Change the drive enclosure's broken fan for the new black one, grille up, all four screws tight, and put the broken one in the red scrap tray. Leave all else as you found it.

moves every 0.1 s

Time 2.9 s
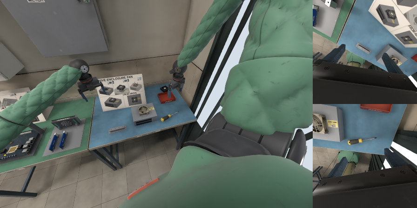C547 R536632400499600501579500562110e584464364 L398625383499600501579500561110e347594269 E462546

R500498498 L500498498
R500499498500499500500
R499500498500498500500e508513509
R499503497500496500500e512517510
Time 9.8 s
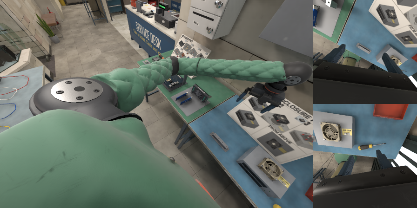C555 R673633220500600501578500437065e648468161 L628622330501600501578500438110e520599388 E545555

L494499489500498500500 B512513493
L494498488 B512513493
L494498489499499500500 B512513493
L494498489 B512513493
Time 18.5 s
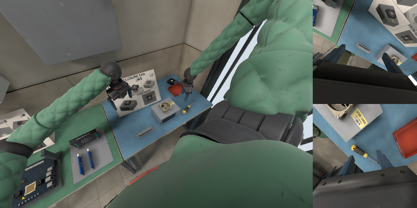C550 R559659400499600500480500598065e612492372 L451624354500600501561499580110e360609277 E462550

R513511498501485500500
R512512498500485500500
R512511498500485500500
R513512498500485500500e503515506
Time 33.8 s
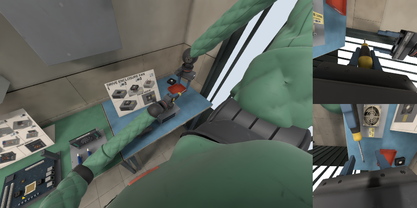C550 R550626397499600500425500567060e615471354 L538633381571514570516401503029e406661262 E462550

R514500518 L500498499499509513500
R513499518 L500497499499511514500
R513500518 L500497499499511515500
R514500518e508515506 L500497499498511516500
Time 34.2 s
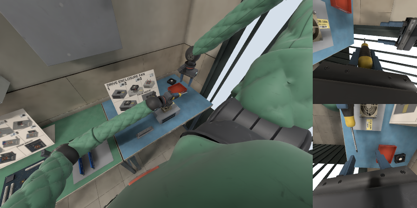C550 R556627405499600500425500567060e620475354 L538634381575531558537407501029e391638280 E462550

R514501517 L500498499498511515500
R511502514500500500500 L499498499498511515500
R509505512499501501500 L499497499498512516500
R507507508498502503500 L500496499498512516500e498413543
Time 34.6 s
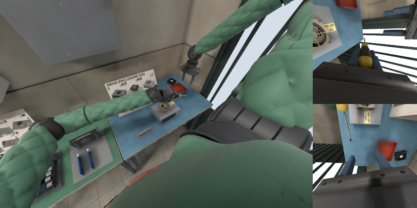C550 R561629412498600498426500567060e623479354 L538634381575549544557418495029e384607298 E462550

R504509504498503504500 L499498499499511515500
R501511501497503504500e510526511 L499498499499511515500
R498513497496504505500 L497497499498511516500
R497515496496504505500 L497496499498511516500
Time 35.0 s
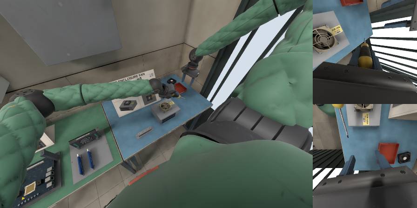C551 R561635412491599493430499571060e628486355 L537634381568567531573433487029e385577310 E462550

R497515496496505505500 L497497499499511515500e522456519
R497515496495505505500 L498497499499511515500
R497515496495504506500 L497497500499510515500
R497515496496504506500e514534508 L497496499498510515500
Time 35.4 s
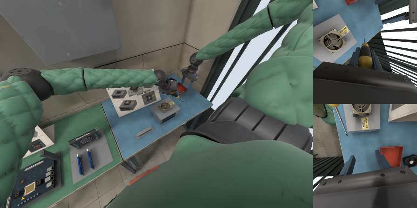C551 R559642411482597487435498576060e634497356 L536633382555581520583450476029e393559316 E462550

R497514495496504506500 L497496499498511515500
R497514496496504505500 L496496500499511515500
R497515496495505505500 L496496500499511515500
R498514497496505505500 L497496500499510515500
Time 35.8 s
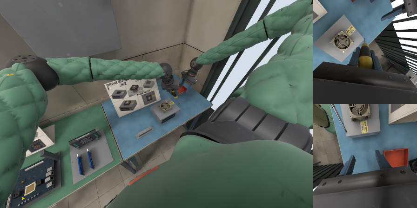C551 R558650410474595481440499580060e638507358 L534633382538592510587468463029e402551320 E462550

R498513497496504505500 L497496501499511516500
R498511496497503505500 L496496501498511516500
R497509496497503504500 L496495501498510515500
R498507497498502503500 L496495500499509514500e532487508
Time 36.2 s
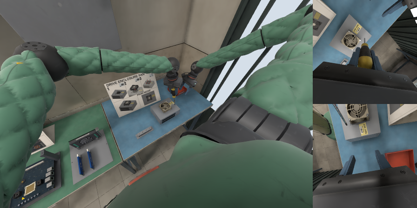C551 R557655409467592478444500583060e641516358 L532632383518598503585486449029e413543324 E462550

R498505498498502502500 L496495500500508512500
R499503498499502502500 L496496500500507510500
R499501497 L497497500499506508500
R500499498500500501500 L498497500499504506500
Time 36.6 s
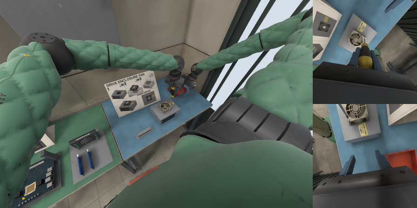C551 R556658409464591477446499584060e642520358 L531632383504600501581497441029e421538325 E462550

L499498499500502504500
R500499498 L499498499500501502500
hold
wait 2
L501499497
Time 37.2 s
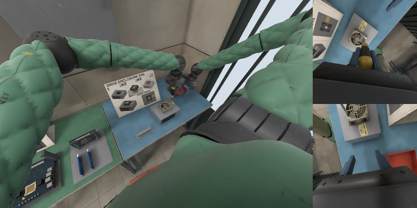C551 R556658409464590477446499584060e643520358 L531632384501600500580499440029e423537326 E462550

L502500496501500500500
L503502495
L502503495e506514502
Re499511504 L502502495
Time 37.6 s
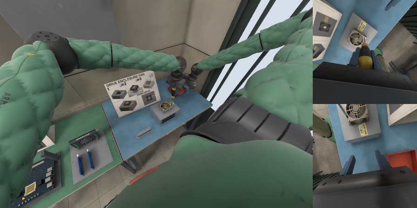C551 R556657409464590477446499584060e643519358 L532632383501600501580500440029e423537326 E462550

L501501496e506514502
L501499497
L500500497500501500500
hold
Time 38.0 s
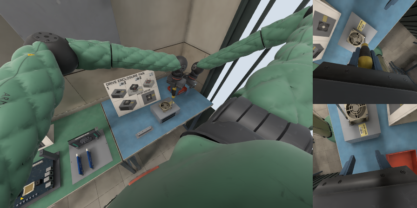C551 R557655409464590477446499584060e642517357 L532631382501600501580500440029e423538326 E462550

hold
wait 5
L500498498
hold
L500497498
